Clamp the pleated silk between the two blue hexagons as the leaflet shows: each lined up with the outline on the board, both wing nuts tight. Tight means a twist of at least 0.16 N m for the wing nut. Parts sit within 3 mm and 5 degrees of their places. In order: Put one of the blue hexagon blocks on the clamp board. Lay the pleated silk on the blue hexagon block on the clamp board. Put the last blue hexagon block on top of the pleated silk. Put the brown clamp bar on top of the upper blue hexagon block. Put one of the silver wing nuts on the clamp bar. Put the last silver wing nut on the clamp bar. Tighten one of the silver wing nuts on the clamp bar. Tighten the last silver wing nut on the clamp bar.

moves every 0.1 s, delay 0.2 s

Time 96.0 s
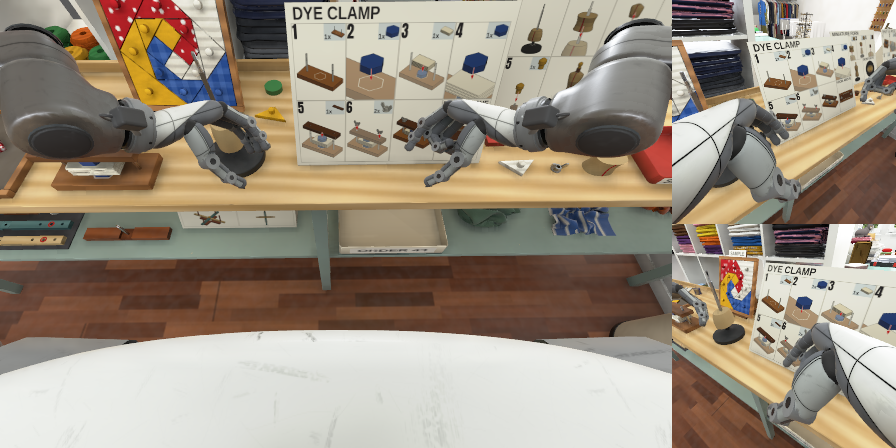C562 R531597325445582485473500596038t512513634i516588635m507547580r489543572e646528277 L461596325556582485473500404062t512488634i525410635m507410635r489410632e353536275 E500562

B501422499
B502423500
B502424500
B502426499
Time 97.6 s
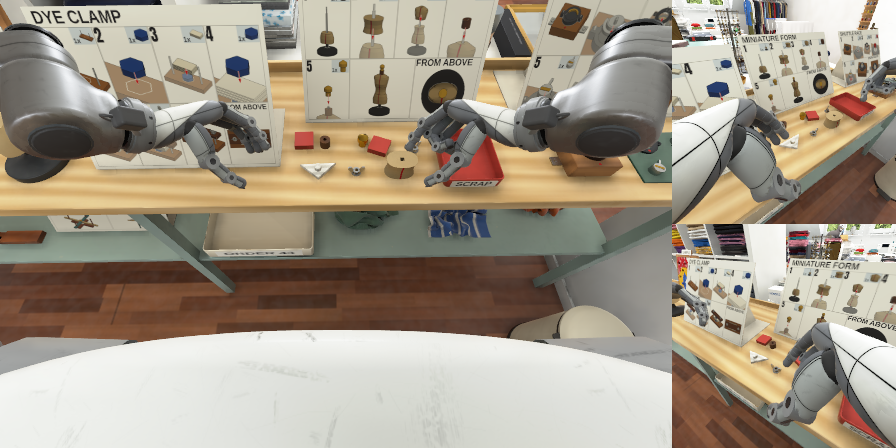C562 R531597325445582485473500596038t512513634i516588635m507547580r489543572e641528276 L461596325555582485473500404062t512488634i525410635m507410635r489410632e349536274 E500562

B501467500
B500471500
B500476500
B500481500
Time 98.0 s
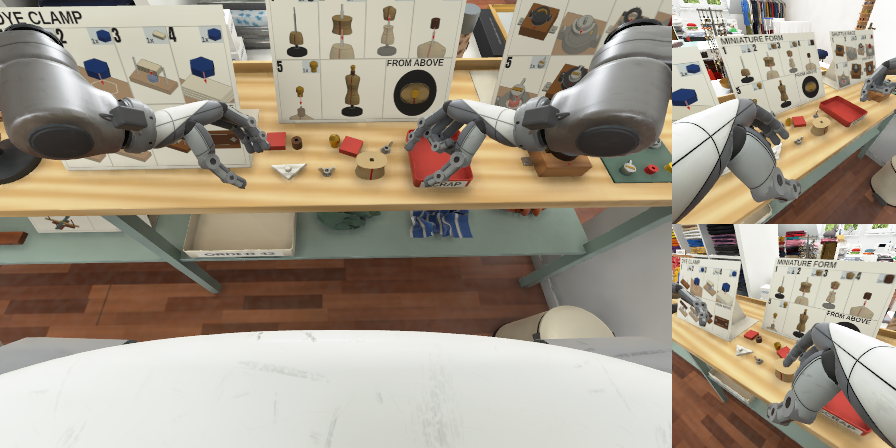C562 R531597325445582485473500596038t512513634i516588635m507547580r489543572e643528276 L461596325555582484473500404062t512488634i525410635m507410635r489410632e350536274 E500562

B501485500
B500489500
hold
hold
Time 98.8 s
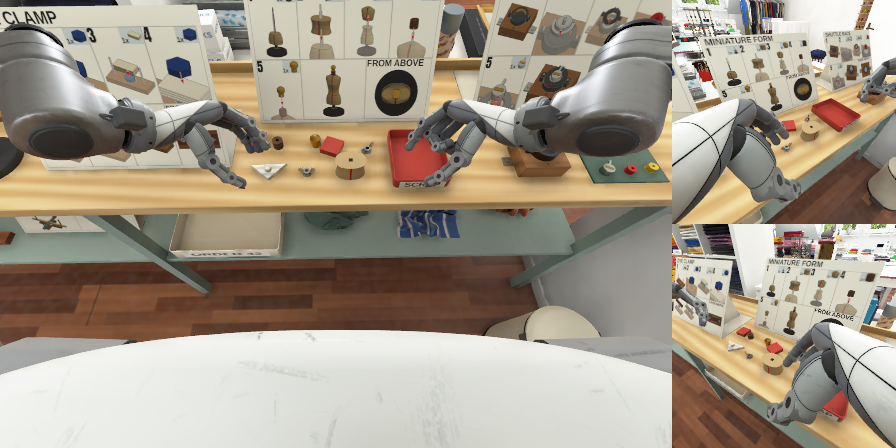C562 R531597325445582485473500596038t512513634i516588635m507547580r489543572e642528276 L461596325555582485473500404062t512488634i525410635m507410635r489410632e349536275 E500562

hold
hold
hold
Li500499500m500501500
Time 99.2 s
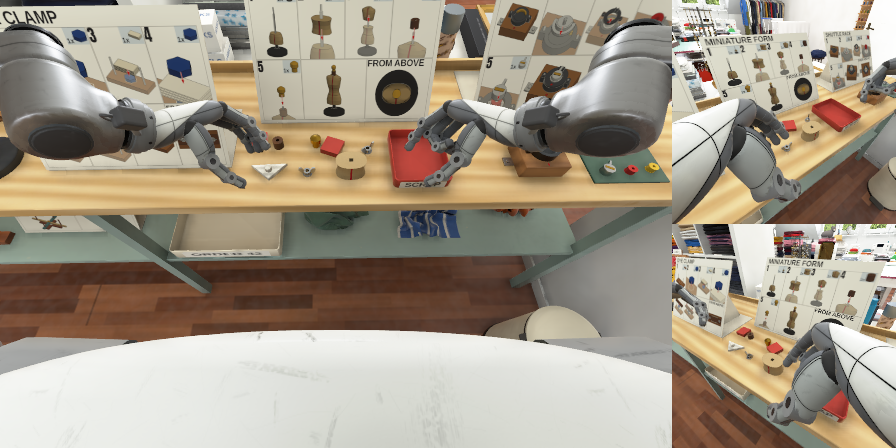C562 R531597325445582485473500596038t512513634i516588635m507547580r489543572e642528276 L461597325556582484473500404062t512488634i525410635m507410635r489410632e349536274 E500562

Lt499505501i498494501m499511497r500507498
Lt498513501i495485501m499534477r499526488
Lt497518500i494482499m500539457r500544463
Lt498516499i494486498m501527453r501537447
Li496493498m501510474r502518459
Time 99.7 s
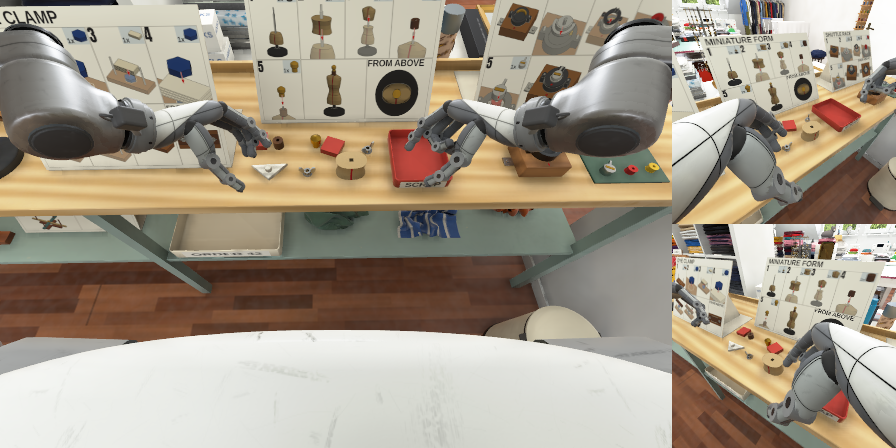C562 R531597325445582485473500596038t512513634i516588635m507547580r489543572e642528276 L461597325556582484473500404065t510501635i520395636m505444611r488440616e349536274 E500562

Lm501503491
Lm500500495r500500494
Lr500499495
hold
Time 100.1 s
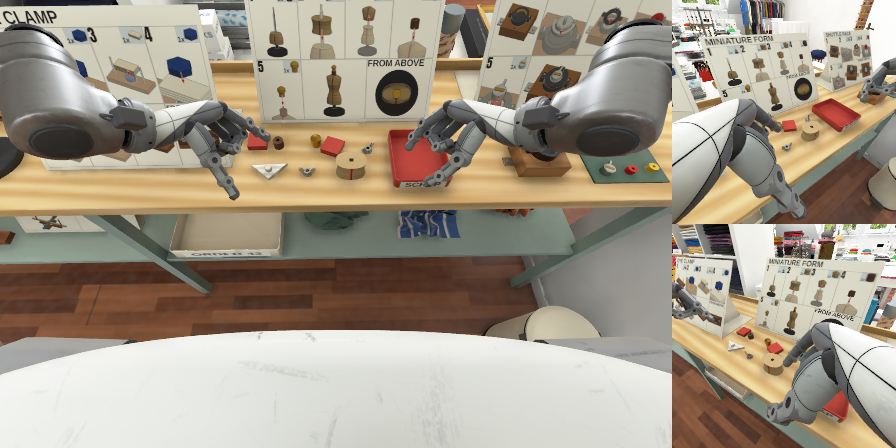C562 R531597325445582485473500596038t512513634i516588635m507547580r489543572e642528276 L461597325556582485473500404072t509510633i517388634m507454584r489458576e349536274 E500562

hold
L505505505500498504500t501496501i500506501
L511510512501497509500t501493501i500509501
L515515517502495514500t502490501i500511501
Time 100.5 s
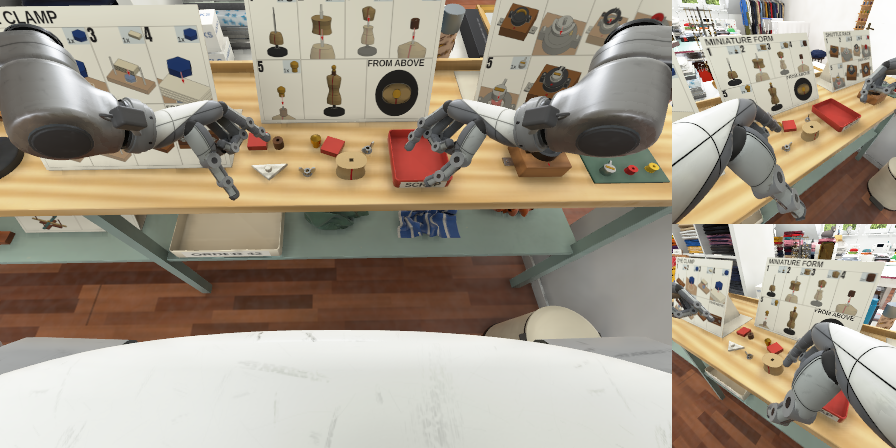C562 R531597325445582485473500596038t512513634i516588635m507547580r489543572e642528276 L461597325555582485474500404073t509510633i517388634m506453580r489457571e349536274 E500562

L516518519502493517500t502490500i500510500
L517519518503492518500t502491500i500510500
L517518517503492519500t502491500i500510500
L518518516503492519500t502491500i500510500
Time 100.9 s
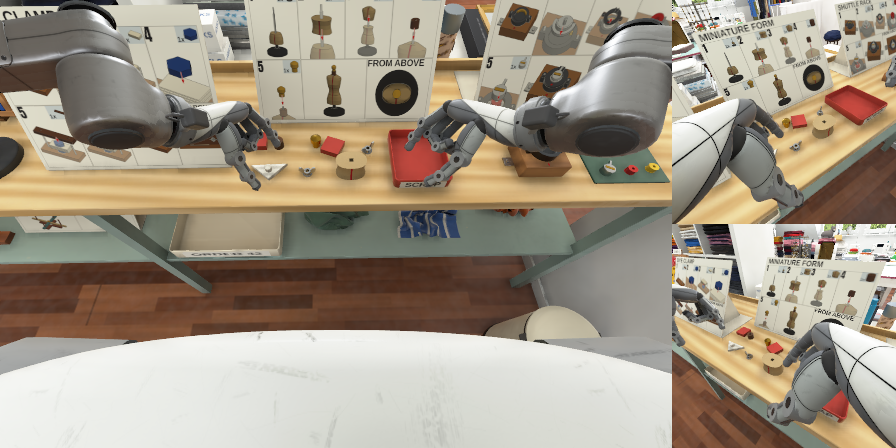C562 R531597325445582485473500596038t512513634i516588635m507547580r489543572e642528276 L466604332540591489481497402053t511497634i517403636m506453580r489457571e356542290 E500562

L518518517503492519500t502490500i500511500
L518518517504492518500t502491500i500511500
L516518516504492517500t502491500i500511500
L512517513503494513500t501492500i499511500
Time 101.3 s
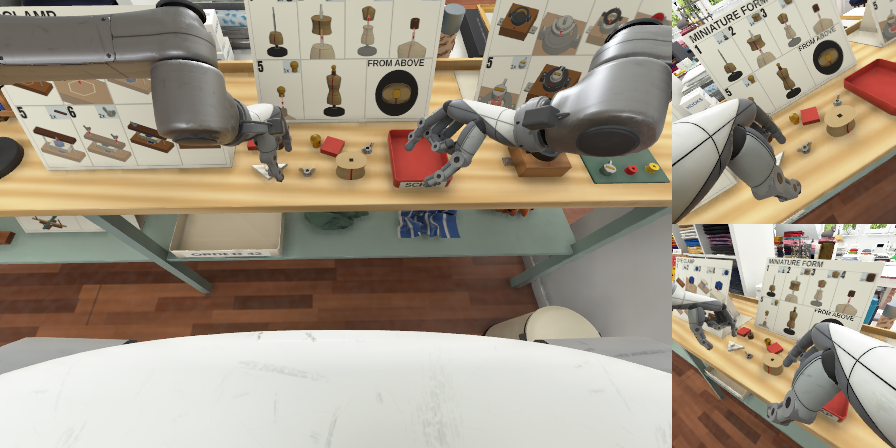C562 R531597325445582485473500596038t512513634i516588635m507547580r489543572e642528276 L473612340517598496493497400035t513486634i517416636m506453580r489457571e373547310 E500562

L508514509502496509500t501493500i499505500
L503508504501498505500t501492500i500506500
Li500502500
L499500499t500494499i501511498m500500499r500500499
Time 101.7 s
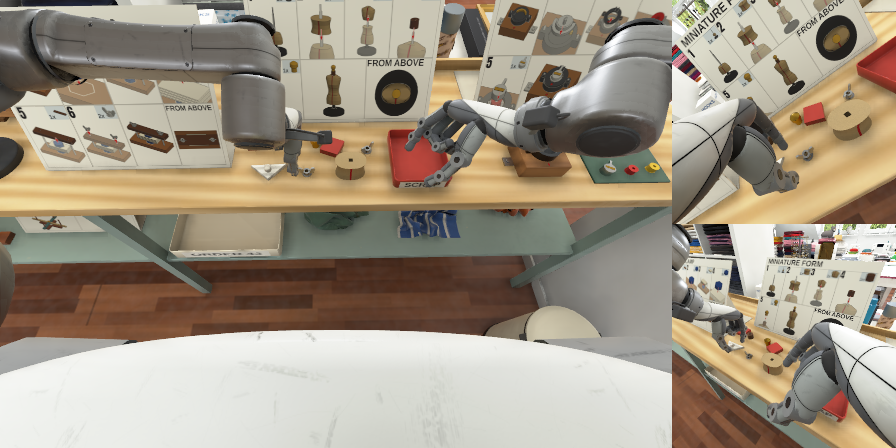C562 R531597325445582485473500596038t512513634i516588635m507547580r489543572e641528276 L477619345501600500501500400020t514476634i516426636m507453580r489457571e389551322 E500562

Lt500499500i500502500m500500501r500500501
L499501500t501498500m500500501r500500501
L499509505t500494499i500504499m500499500r499500500
L499517510t501498500i500499500m500499500r500500499
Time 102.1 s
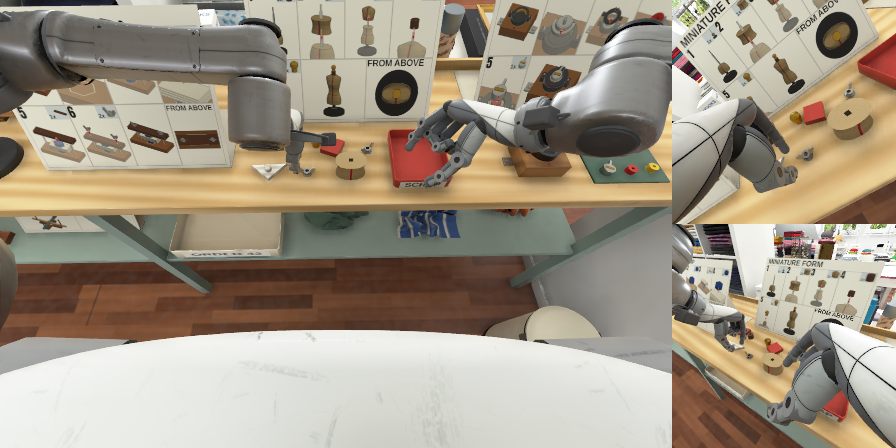C562 R531597325445582485473500596038t512513634i516588635m507547580r489543572e642528276 L477619345500600500501500400012t515471634i517433635m507453580r489457571e391552323 E500562

L499522511501499501500r500500499
L498522508r500500501
L498520504m500501500r500500501
L499516501
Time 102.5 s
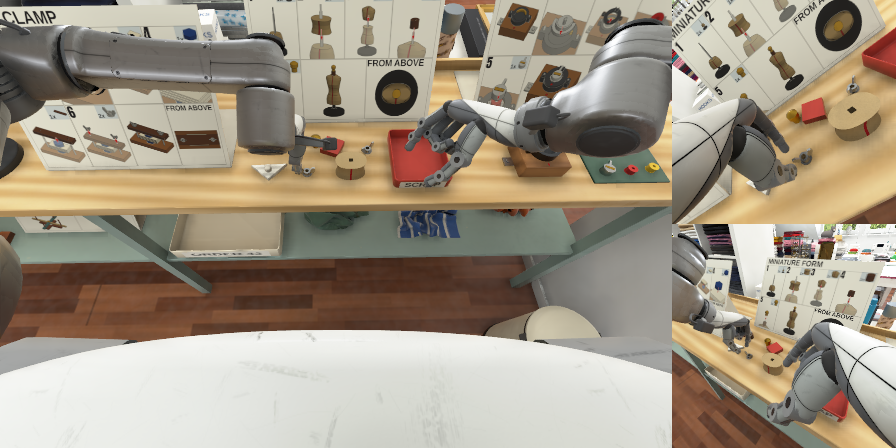C562 R531597325445582485473500596038t512513634i516588635m507547580r489543572e642528276 L476626349499600500502500400010t516468634i517432635m507452580r489457571e392555323 E500562

L499509499
hold
hold
Lt500499500i500502500
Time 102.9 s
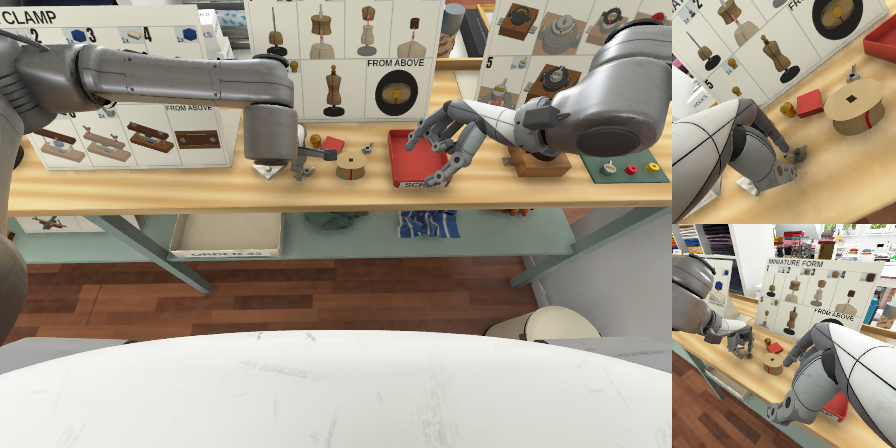C562 R531597325445582485473500596038t512513634i516588635m507547580r489543572e642528276 L476632350499600500502500400010t515469634i517431635m507453580r489457572e392559323 E500562

Lt501496500i500505500
Li500505500
Lt500496500i500505500
Lt501497500i501505500
Lt501497500i501505500
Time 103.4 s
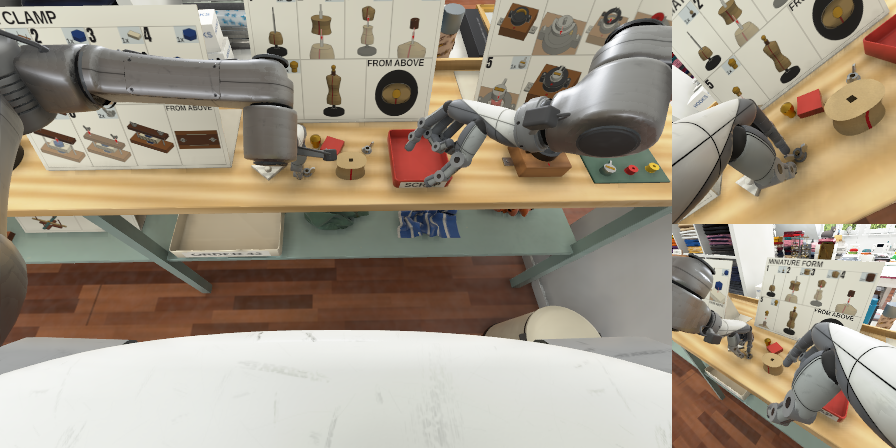C562 R531597325445582485473500596038t512513634i516588635m507547580r489543572e641528276 L476632350499600500502500400004t516465634i517436636m507453580r489457572e392559323 E500562

Lt501497500i501506500
Lt500497501i500505500
Lt500497500
Lt501496500
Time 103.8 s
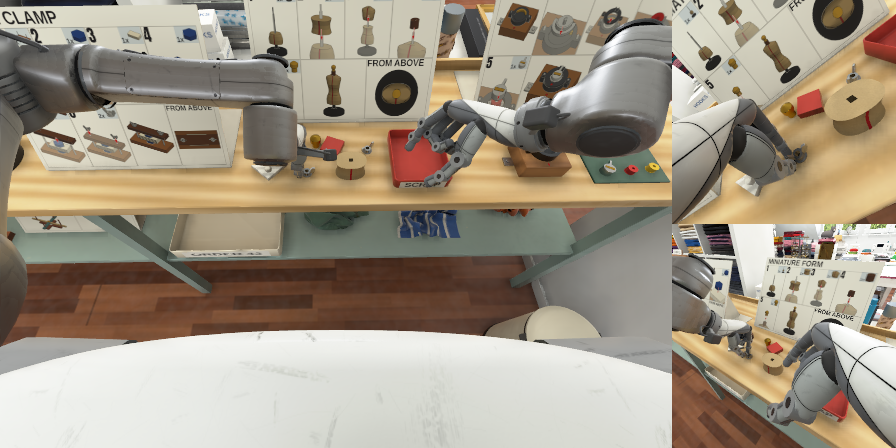C562 R531597325445582485473500596038t512513634i516588635m507547580r489543572e641528276 L476632350499600501502501400000t517461634i518442636m507453580r489457572e392559323 E500562

Li501505499
Lt501490497i502512496m500500498r500500498
Lt501484494i503518493m500500496r500500497
Lt502482493i503518492r500500497
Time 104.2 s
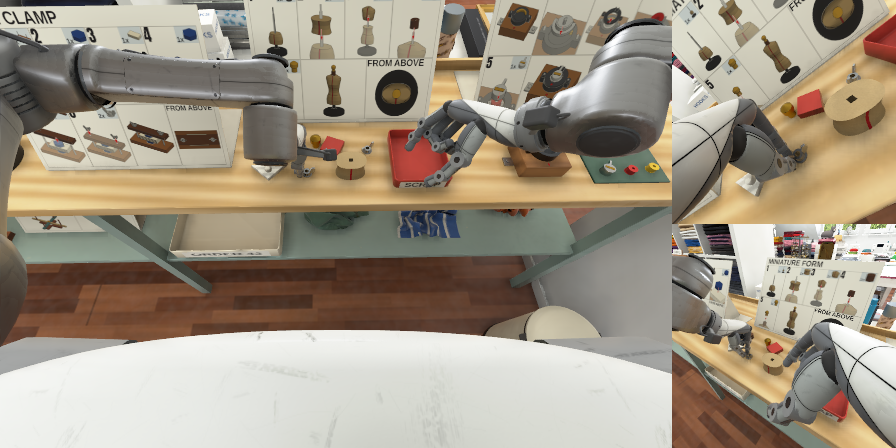C562 R531597325445582485473500596038t512513634i516588635m507547580r489543572e641528276 L476632350499600501502501400000t517460635i518444636m507453580r489457572e392559323 E500562

Lt502482493i504518492m500500497r500500497
R498500501i500498500 L500497499t502482494m500500497r500500497
R495503511502498497500t500503500i500495500 L499487499t502483494m500500497r500500497
R490508523505495493500t501505500i501493500 L498474499500499499500t502483494m500500497r500500497
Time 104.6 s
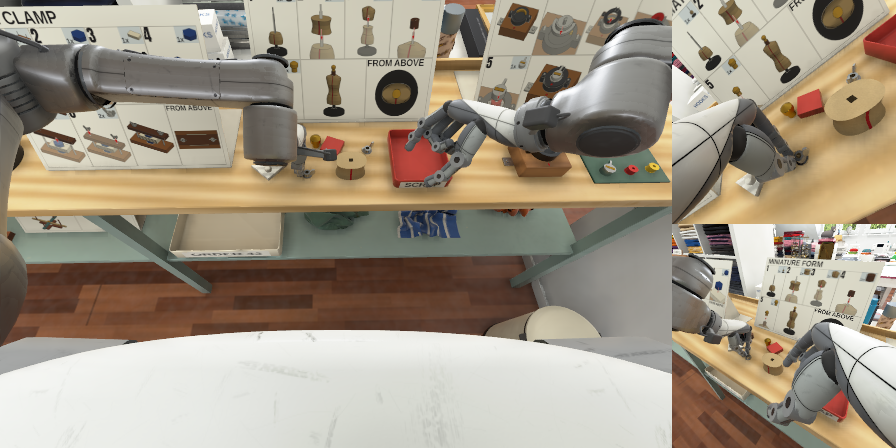C562 R531597325445582485473500596038t512513634i516588635m507547580r489543572e641528276 L476632350499600500502500400000t517459634i518445635m507453576r489456568e392559323 E500562

R486515534507492490500t501508500i500495500 L494461497500494499500t502482494m500500497r500499497
R484521540508491487500t501509500i500494500 L490453495500490500500t502482494m500500497r500499497
R485523542509491485500t501508500i500495500 L486449492499486501500t502482494m500500497r500499497
R486522540509491484500t501508500i500494500e469506543 L484448490499484501500t502482493m500499497r500499498
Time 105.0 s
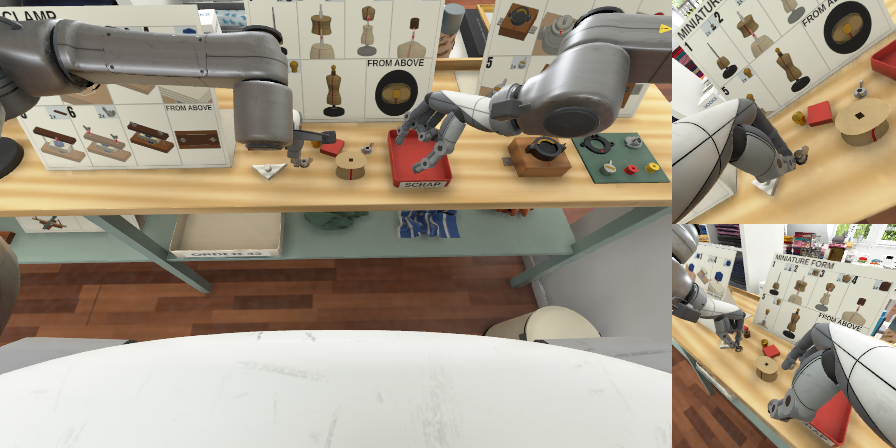C562 R528602336454588486465497594029t513519634i516582636m507547580r489543572e637531286 L475620350500600501507501400000t517459634i518445635m507453572r489456564e391554323 E500562

R487521537509491483500t501509500i500494500e466503541 L483447489500483500500t502482493r500499498
R488518535508492482500t501503500i500494500 L482449489500483500500t502482493m500499498r500498499e497461496
R489516532508493483500t501503500i500494500 L482451489499485501500t502483494m500499499e499447493
R491514528507494484500t500502499i500496499r500500499 L482455490499487501500t501483494i503518493e497448489
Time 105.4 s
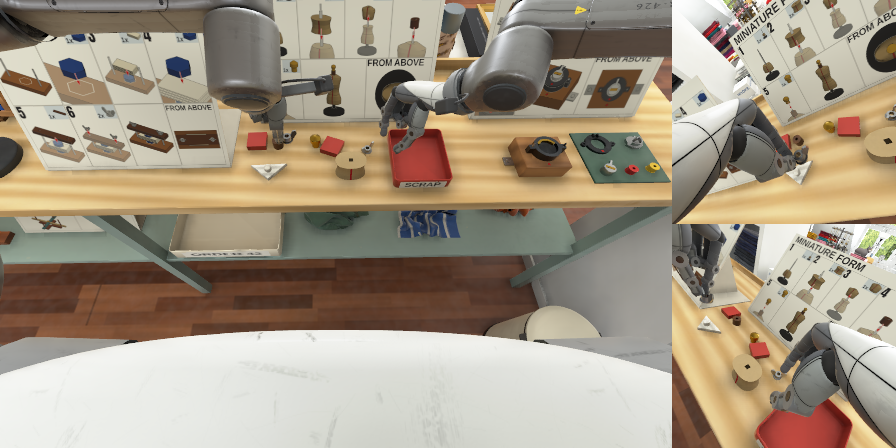C563 R523612352477597492452496587015t515529634i516574636m507547580r489543572e625534303 L469600346500600501529501404000t517459634i518445635m507452568r489454561e390541322 E500562

R493512520506495487500t501508498i501492498m500500497r500500497 L486465492499492501500t501483494e495464489
R495510513504496491500t500501500i500499500m500501500r499500500 L490476494499496500500t501483494e495476490
R498506506503498495500t499500500i500498500r500500501 L494488496t502483493e499487494
Rt500503500i501495499m500500499r500500499 L498495498t502482493
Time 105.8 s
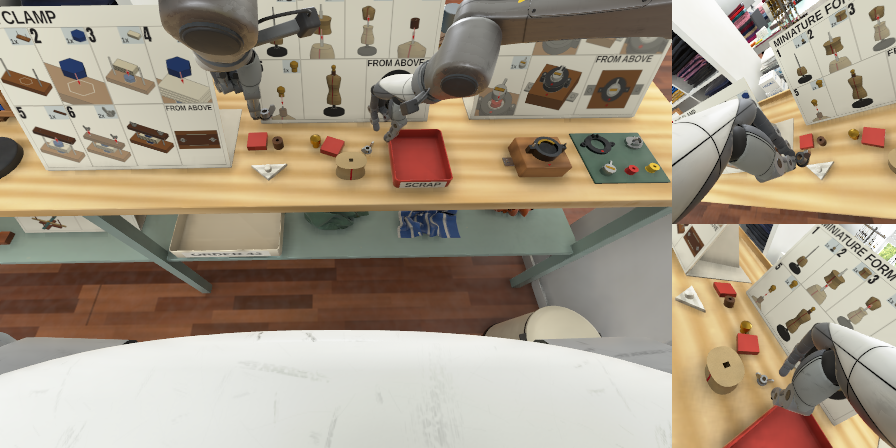C563 R521619364498600499443500582006t516534633i517567635m507547578r489543570e612534315 L462583343500600500543500410000t517459634i523446636m507451568r489453560e388521317 E500562

R500499500t500498500i500501500m500500501r501500501 L500498498500500501500
R500499499t500498501i499504501r500500501
hold
hold
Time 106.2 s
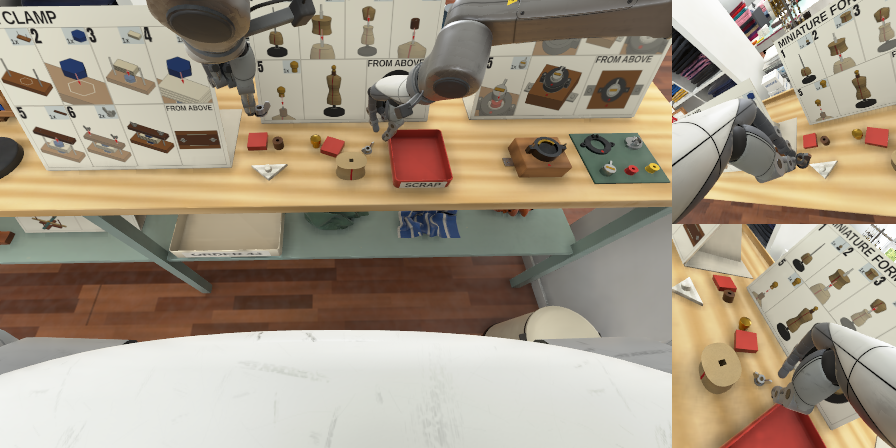C563 R521619365500600500443500582007t516533633i517566635m507547579r489543571e611535316 L461582342499600500543500410000t517459634i523446636m507451568r489453560e387519316 E500562

hold
L501499499
R501499499 Lt505482493
Lt505482493i498517492
Lt506481493
R500499498 Lt506482493
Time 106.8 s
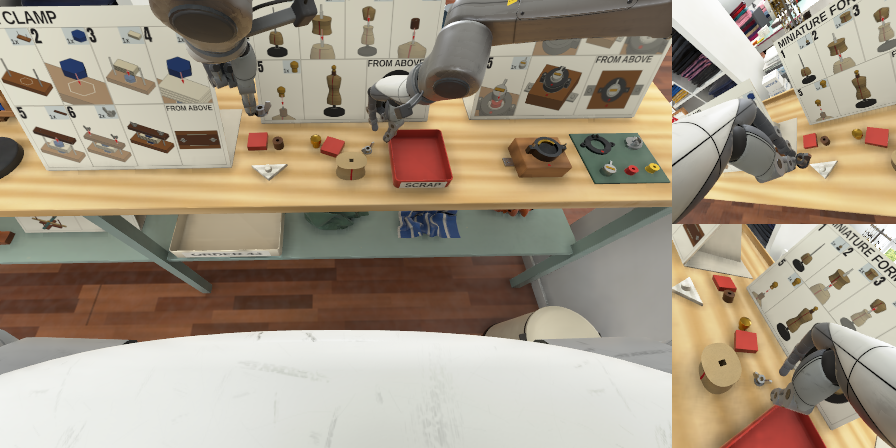C563 R521619365500600500443500582011t515531634i516570636m507547580r489543571e611535316 L462582342499600500543500410000t517459634i523446636m507451568r489453560e388519317 E500562

Lt506482493
R498504501500499500500 Lt506482493
R494512506500497500500 Lt507482494
R492520509499496500500 Lt507483494
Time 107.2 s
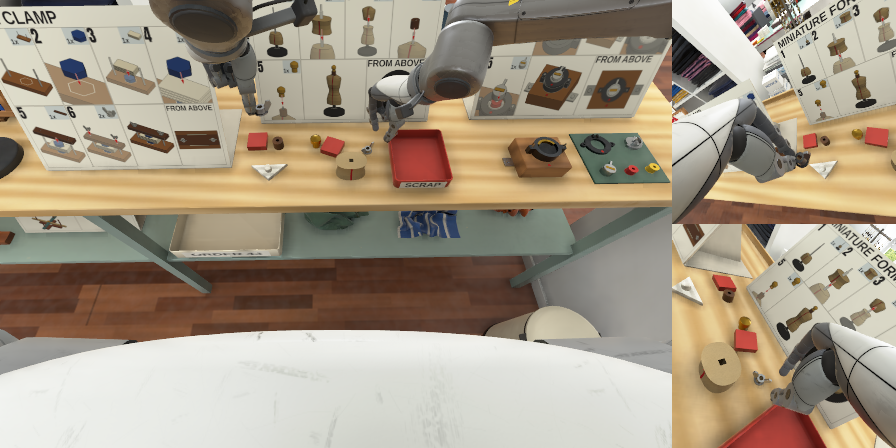C563 R521619365500600500443500582011t515531634i516570636m507547580r489543571e611535316 L462582342499600500543500410000t517458634i522445636m507451568r489453560e388519317 E500562

R492523508500496500500 Lt507483494
R495522505 Lt508482493
R498518501 Lt508482493
R500512499500500500500 Lt508482493
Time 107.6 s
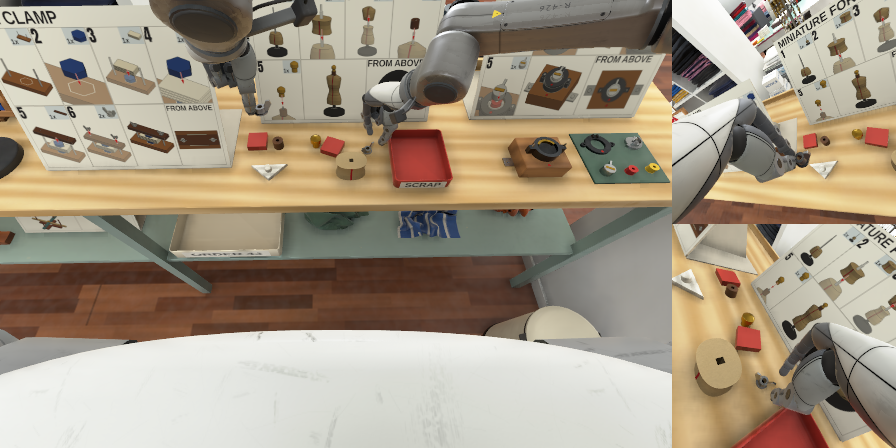C563 R518627368500600500439500579011t515531634i516570636m507547580r489543572e607541319 L462582342499600500543500410000t517458634i522445636m507451568r489453560e388519316 E500562

Lt508483494
R500501499 Lt509483494
Lt509483494i500519492
Rt501504500i500496500 Lt509483493
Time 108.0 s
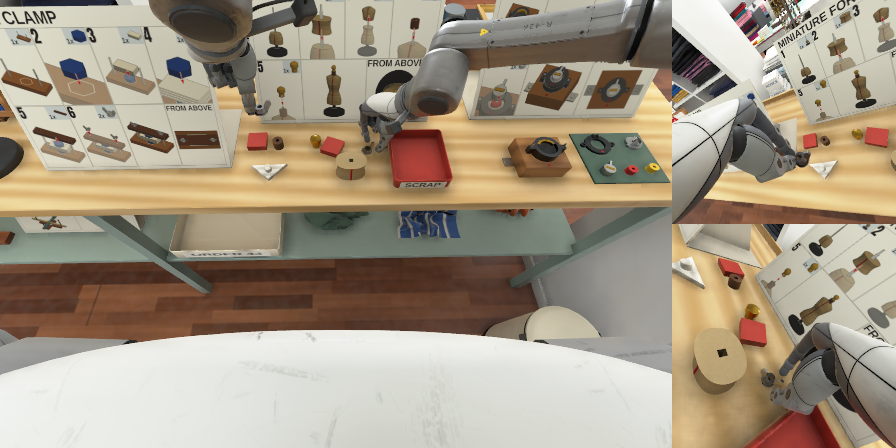C563 R518632369500600499438501579011t515531634i516570636m507547580r489543572e606543320 L462582342499600500543500410000t517458634i522445636m507451568r489453560e388519317 E500562

Rt501506500i500495500 Lt509483493i501518492
Ri501494500 Lt509482493i503517493
Rt501505500i501494500 Lt509482493
Rt501504500i501494500 Lt509482494i502518493
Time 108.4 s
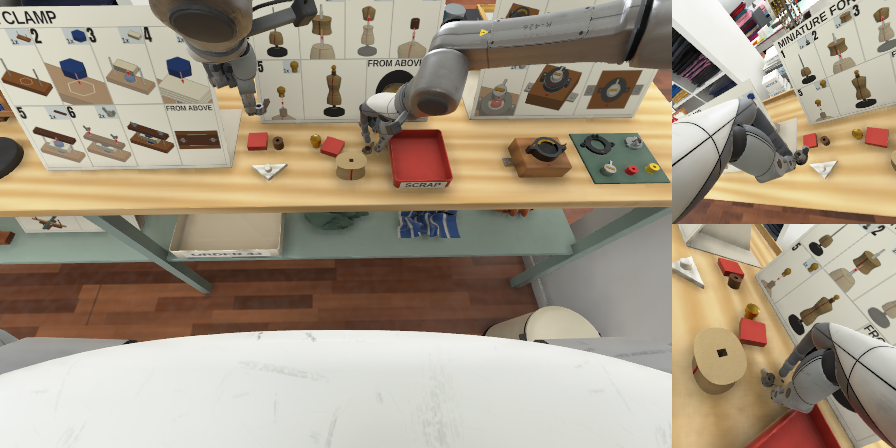C563 R518632369500600500438500579006t516535634i516567636m507547580r489543572e606543320 L462582342499600500543500410000t517459634i518445636m507451568r489453560e388519316 E500562

Rt501504500i501494500 Lt509483494i500520492
Rt501504500i501494500 Lt509483494i502519492
Rt500504500 Lt509482493i503516494
Rt500501500i500497499 Lt509481493
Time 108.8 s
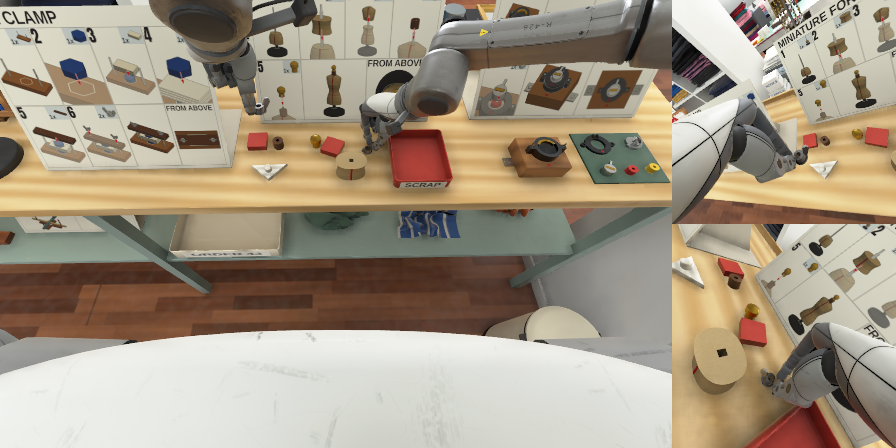C563 R518632369500600500438500579000t517540634i518560636m507547580r489543572e606543320 L462582342499600500543500410000t517459634i518445635m507451568r489453560e388519316 E500562

Rt501507497i501491496m500500498r500500499 Lt509480493i502514495
Rt501514495i502485494m500500496r500500497 Lt509481493i502515494
Rt502518493i503483493 Lt509481493
Rt502517493m500500497r500500497 Lt509481493
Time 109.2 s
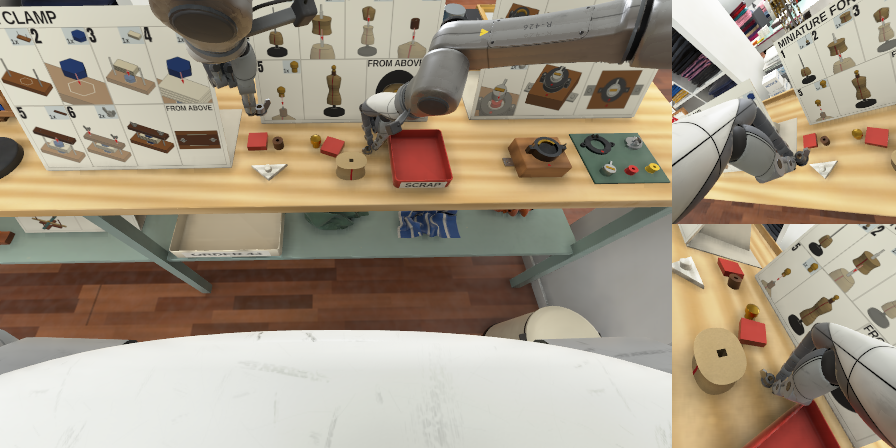C563 R518632369500600500439500579000t517541634i518557635m507547579r489543571e606543320 L462582342499600500543500410000t517459634i518446635m507451568r489453560e388519317 E500562

R500492499t501517494i503483493m500500497r500500497 Lt509481493i500516493
R500479501500501500500t501516494m500500497r500500497 Lt509481493i500517493
R504466499500504500500t501516494m500500497r500500497 Lt509481493i498517492
R510456493500506500500t501516494m500500497r500501497 Lt509481493
